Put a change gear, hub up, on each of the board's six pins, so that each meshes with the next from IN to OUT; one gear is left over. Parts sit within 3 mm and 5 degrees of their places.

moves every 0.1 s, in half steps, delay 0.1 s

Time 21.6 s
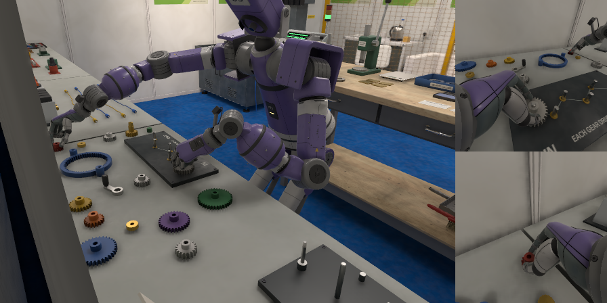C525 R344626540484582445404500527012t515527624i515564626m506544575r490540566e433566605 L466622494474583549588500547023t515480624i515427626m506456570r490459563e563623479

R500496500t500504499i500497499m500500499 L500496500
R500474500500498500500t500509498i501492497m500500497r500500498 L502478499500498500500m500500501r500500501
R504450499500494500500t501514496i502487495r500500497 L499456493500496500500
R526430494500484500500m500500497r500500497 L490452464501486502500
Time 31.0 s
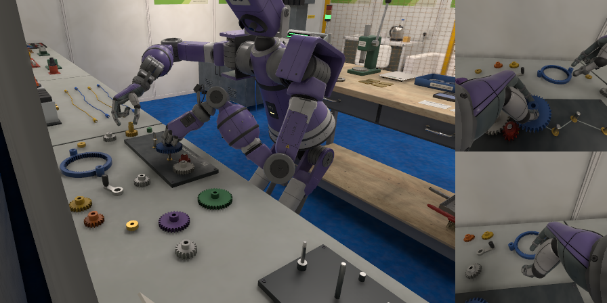C525 R415599527514583445403500475023t515520624i515573625m507543574r490540566e442556635 L452612513455581537564500577009t515471624i515437625m506456563r490458556e540622486

L498506501500490500500e496498495
L499510498e502498496
L500516500e510502499
L500522500e516506500
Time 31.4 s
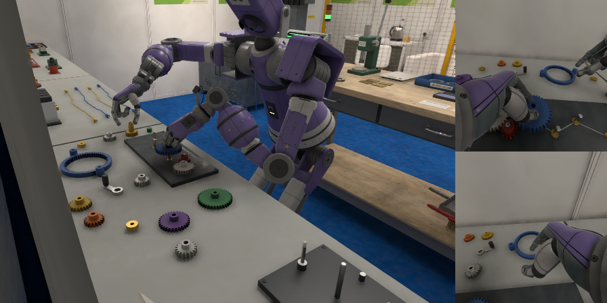C525 R415599527514583445403500475023t515520624i515573625m507543574r490540566e442556635 L452614513454581535560500580009t515471624i515437625m506456563r490458556e541622485

L500526500e518506500
L502526499e518506500
L502524499e517506501
L500518500e511504501
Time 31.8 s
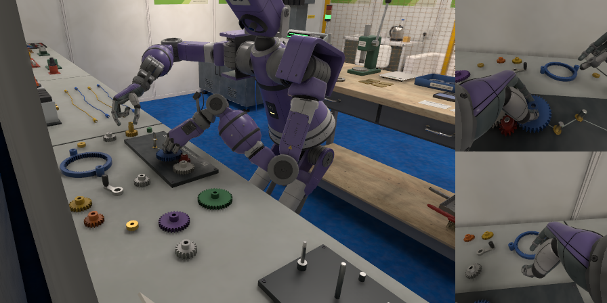C525 R415599527514583445403500475023t515520624i515573625m507543574r490540566e442556635 L452620513454581535560500580009t515471624i515438625m506456563r490458556e545623486

L500514500e508502501
Le506500500
hold
L500500500
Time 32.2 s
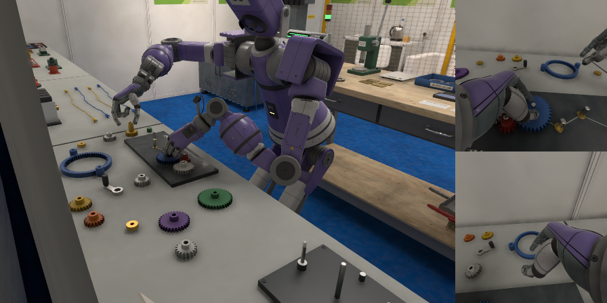C525 R415599527514583445403500475023t515520624i515573625m507543574r490540566e442556635 L452622513454581535560500580009t515471624i515437625m506456563r490458556e546624486

hold
Lt502489497i502510497m500499500r500499500
L500502500t500496499i500503499r500499500
Lt500501500i500499500m500501500r500501500
Lt500501500i500499500m500501500r500501500
Lt500502500i500498500
Lt500502500i500498500
L500498500t500506500i500494500m500500502r500500501
L499476498500498500500t500506500i500493500m500500506r500501505
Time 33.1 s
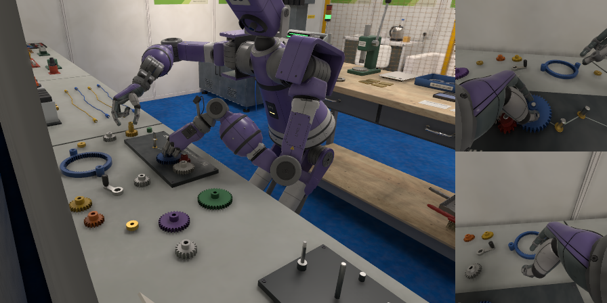C525 R415599527514583445403500475023t515520624i515573625m507543574r490540566e442556635 L452622513454581535560500580014t515474624i515434625m506456563r490458556e546624486

L495454491m500500508
L487452459500498500500i500497500r500501506
L478460424500498500500m500500505r500501505e481474459
L473476403500496500500r500501504e494472450
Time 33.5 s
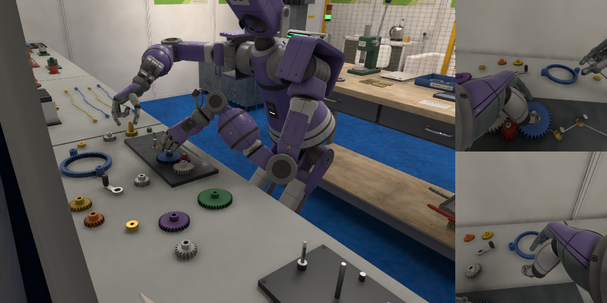C525 R415599527514583445403500475023t515520624i515573625m507543574r490540566e442556635 L450614507453581535559500581022t515479624i515427625m506456571r490459562e541620482

R500500500 L472488398500496500500m500500503e503474453
L471496394500496500500r500500501
L472500395500496500500r500500501
L471500394498496501500
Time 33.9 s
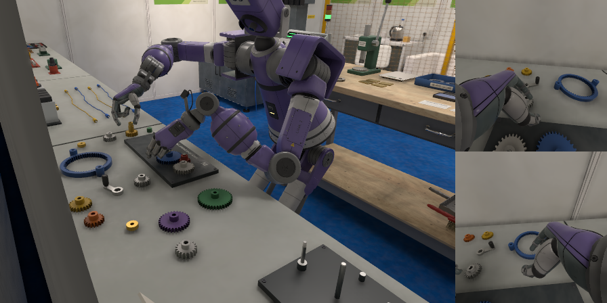C525 R415599527514583445403500475023t515520624i515573625m507543574r490540566e442556635 L443611486453581534557499582023t515480624i515427625m506457574r490460565e541615473

L471500397498496501500
L469500395498494501500
L471500394500494500500
L471500394500494500500e486466470
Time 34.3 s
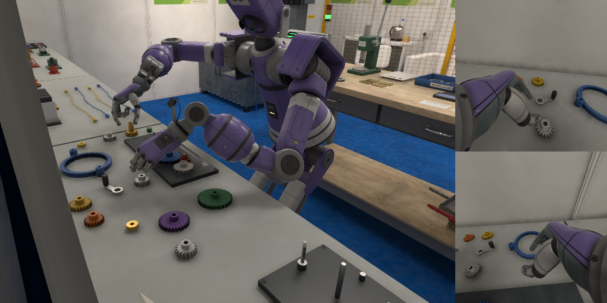C525 R415599527514583445403500475023t515520624i515573625m507543574r490540566e442556635 L437611464451581532554500584023t515480624i515427625m506457574r490460566e539609467

L471500394
L471500397498496501500
L469502398498494501500
L470506408
